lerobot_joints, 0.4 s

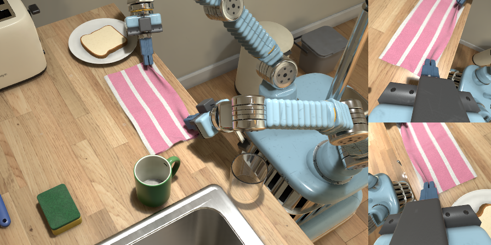R joints 8 26 18 40 10 99 -65, 567 -220 936, 22 63 -75, 95 -31 2, 2. L joints -19 32 1 43 16 87 -56, 580 28 936, 17 -67 -73, -97 -25 0, 2. Torso joints 235. Camera 992 615 1813, -35 -53 -77, -85 52 3
{"right_j1.pos": 8.3, "right_j2.pos": 26.3, "right_j3.pos": 18.5, "right_j4.pos": 39.8, "right_j5.pos": 9.6, "right_j6.pos": 99.3, "right_j7.pos": -64.5, "right_grip.pos": 2, "left_j1.pos": -19.0, "left_j2.pos": 31.6, "left_j3.pos": 1.5, "left_j4.pos": 43.4, "left_j5.pos": 16.3, "left_j6.pos": 87.2, "left_j7.pos": -55.8, "left_grip.pos": 2, "t1.pos": 235.1}

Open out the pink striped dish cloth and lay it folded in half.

{"right_j1.pos": 9.1, "right_j2.pos": 24.7, "right_j3.pos": 18.6, "right_j4.pos": 43.1, "right_j5.pos": 10.0, "right_j6.pos": 99.3, "right_j7.pos": -65.2, "right_grip.pos": 17, "left_j1.pos": -18.9, "left_j2.pos": 29.6, "left_j3.pos": 1.6, "left_j4.pos": 47.5, "left_j5.pos": 16.3, "left_j6.pos": 86.1, "left_j7.pos": -56.5, "left_grip.pos": 17, "t1.pos": 235.1}
